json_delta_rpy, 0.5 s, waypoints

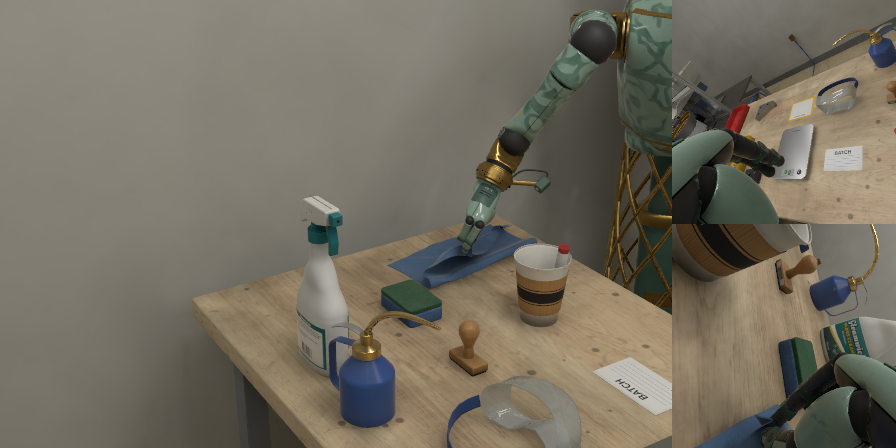R 387 -359 960, -6 -32 -95, 98 -19 0, 0, tips 13 34 103, 14 47 104, 6 38 53. L 379 -36 1297, 0 0 -100, -100 0 0, 81, tips 13 10 103, 18 -89 104, 3 -89 105. Camera 1943 -129 1739, -87 -26 -42, -27 96 -3

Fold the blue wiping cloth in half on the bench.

{"right": {"position": {"x": -13.2, "y": -35.3, "z": 29.5}, "rotation": {"roll": 23.3, "pitch": -5.6, "yaw": -14.6}, "thumb": {"thumb_x": 0.2, "thumb_y": 2.2, "thumb_z": -0.6}, "index": {"index_x": 0.5, "index_y": -2.1, "index_z": -0.6}, "middle": {"middle_x": 0.0, "middle_y": -0.6, "middle_z": -0.2}}, "left": {"position": {"x": -1.3, "y": -1.2, "z": 0.4}}}
